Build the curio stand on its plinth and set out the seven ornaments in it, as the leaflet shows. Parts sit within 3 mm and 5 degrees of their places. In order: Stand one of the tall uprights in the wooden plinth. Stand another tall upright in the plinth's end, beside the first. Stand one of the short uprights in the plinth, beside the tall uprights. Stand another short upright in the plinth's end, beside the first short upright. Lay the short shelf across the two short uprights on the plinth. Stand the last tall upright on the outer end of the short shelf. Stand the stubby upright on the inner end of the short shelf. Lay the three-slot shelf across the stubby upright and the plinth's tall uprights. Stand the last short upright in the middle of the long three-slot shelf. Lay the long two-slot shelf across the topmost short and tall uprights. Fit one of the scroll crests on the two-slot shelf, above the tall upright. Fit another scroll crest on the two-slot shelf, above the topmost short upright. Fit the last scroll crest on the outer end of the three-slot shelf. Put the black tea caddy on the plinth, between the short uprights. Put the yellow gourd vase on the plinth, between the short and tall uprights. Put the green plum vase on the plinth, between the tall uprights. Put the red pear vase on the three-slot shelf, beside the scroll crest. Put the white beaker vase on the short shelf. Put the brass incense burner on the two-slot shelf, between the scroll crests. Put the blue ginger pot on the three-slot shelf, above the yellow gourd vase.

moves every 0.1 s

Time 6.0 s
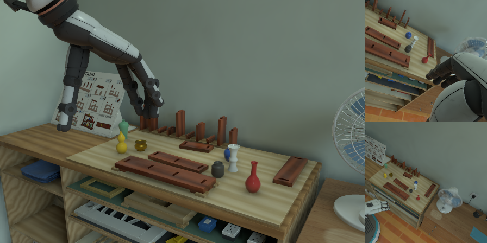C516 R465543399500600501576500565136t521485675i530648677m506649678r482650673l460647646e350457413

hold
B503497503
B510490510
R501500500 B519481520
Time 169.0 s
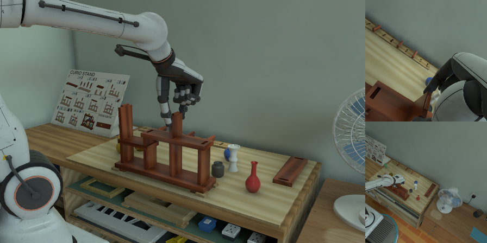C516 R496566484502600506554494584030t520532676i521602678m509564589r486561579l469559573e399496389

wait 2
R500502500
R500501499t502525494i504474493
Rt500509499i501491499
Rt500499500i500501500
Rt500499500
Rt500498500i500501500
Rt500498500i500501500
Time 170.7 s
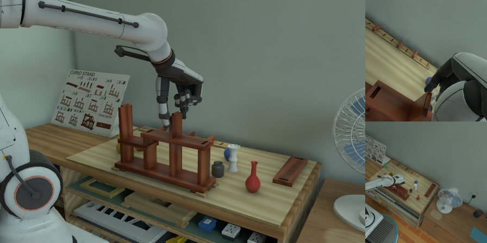C516 R496567483501600506554494584043t521522676i521611678m509562604r486557592l470555583e399497389

Rr500500502l500500502
R500499500
R500494500
R500488500
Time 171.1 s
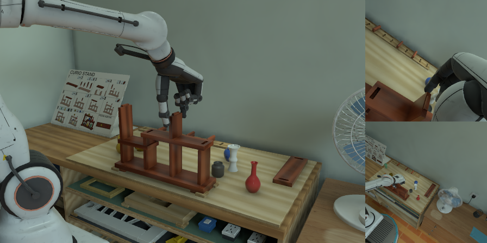C516 R496565483502600506554494584043t521522676i521611678m509562605r486557594l470555585e399497389

R501479500
R503473500
R509475500500503500500
R516482502499507501500
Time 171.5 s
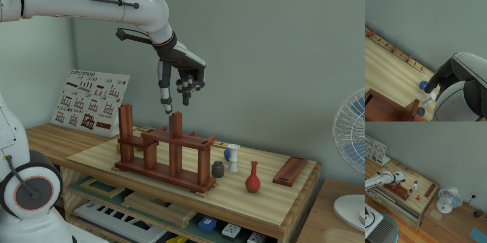C516 R499555484502600507556494582043t521522676i521611678m509562605r486557594l470555585e399496389

R525493503499512501500
R531502504499514500500
R533506505500515500500
R533506506500516499500t500499500i500501500
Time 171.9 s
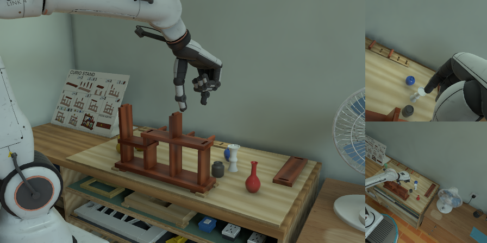C516 R512555486501600505573496569043t521522676i521611678m509562605r486557594l470555585e407494394

R534505506499516499500
R533505507499516499500
R533506507499515499500
R533506506499515498500t500499500i500501500
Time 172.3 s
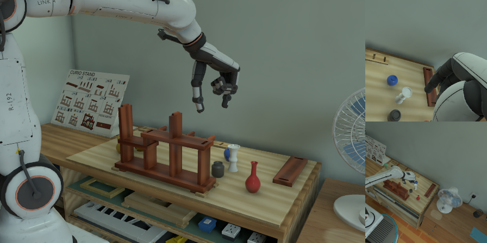C516 R526558488501600503587497550044t521521676i521611678m509562605r486557594l470555585e417492402

R533506505500516498500
R534505505500516499500
R534505505499515499500
R534506506499516499500
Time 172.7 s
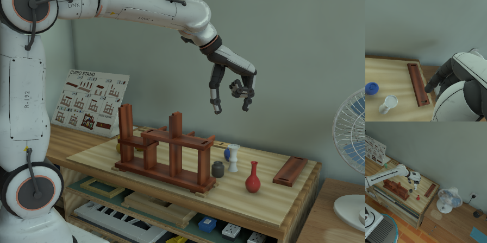C516 R541560491502600502596498528045t521521676i521612678m509562605r486557594l470555585e428493410

R533506506499516499500
R534507506499516499500t500499500i500501500
R533512506499515499500
R532517507499515499500
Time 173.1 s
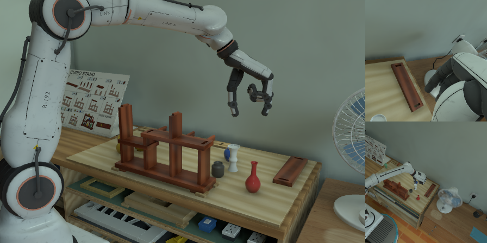C516 R556565494502600501600498505046t521520676i521613678m509562605r486557594l470555585e440496421

R533521506499516499500
R533524505500516499500t500499500
R534526505500515499500
R534526505500515499500
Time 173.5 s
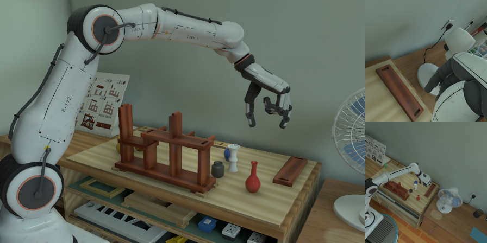C516 R571575497501600500598499481047t521519676i521613678m509562605r486557594l470555585e455504432

R533526506500515499500
R533526507500515499500i500501500
R533526507500515500500
R532526506500515500500
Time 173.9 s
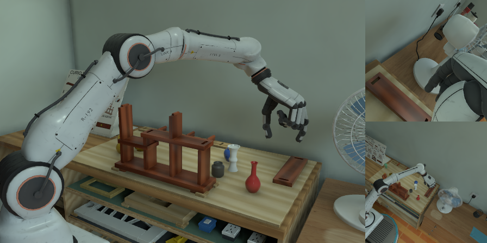C516 R585587500500600500591500459047t521519676i521614678m509562605r486557594l470555585e470518443

R528529504500513499500
R522531503500510499500
R513529501
R505528500
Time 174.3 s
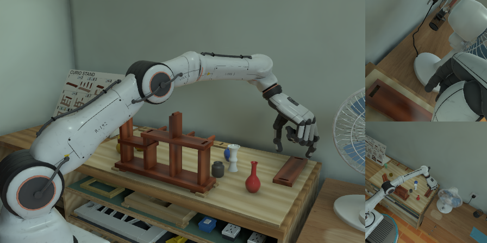C516 R594600501500600499585499448047t521519676i521614678m509562605r486557594l470555585e481535451

R500520499500500499500
R498513499
R498506499
hold
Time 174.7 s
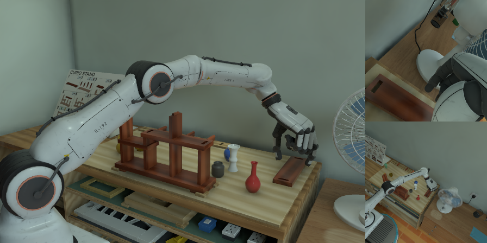C516 R594606501501600499585499448047t521519676i521614678m509562605r486557594l470555585e481535451

hold
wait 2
R499500500
R499501501
R499503501
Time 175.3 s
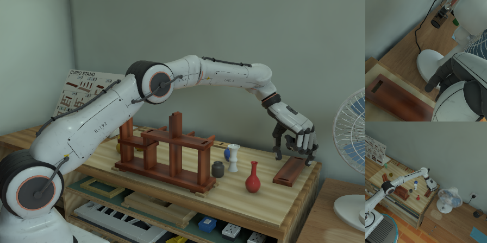C516 R594606501501600499585499448047t521519676i521614678m509562605r486557594l470555585e481535451

R498504501
R498505501
R498505501
R499505500
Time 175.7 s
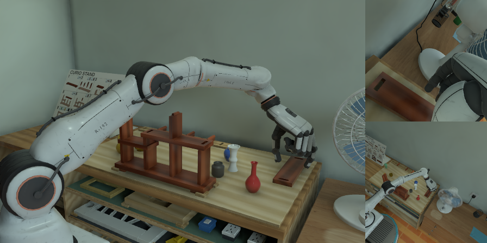C516 R593609502501600499585499448047t521519676i521614678m509562605r486557594l470555585e481536452

R499504500
R499504500
R499505500
R499505500
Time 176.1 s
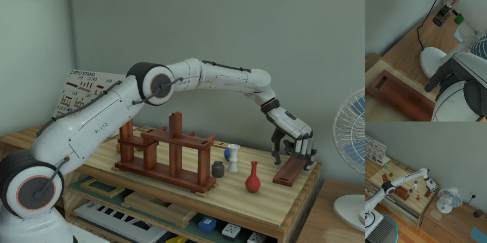C516 R593611502501600499585499448047t521519676i521614678m509562605r486557594l470555585e481536452

R499505500500501500500
R500504500
R500504500
R499502499
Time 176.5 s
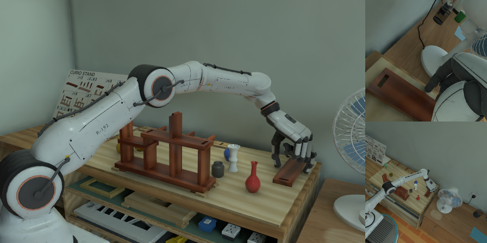C516 R594613502501600499585499447047t521519676i521614678m509562605r486557594l470555585e482538452

R499501499
hold
R499500499
R499500499
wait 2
Rt500504500i500497500
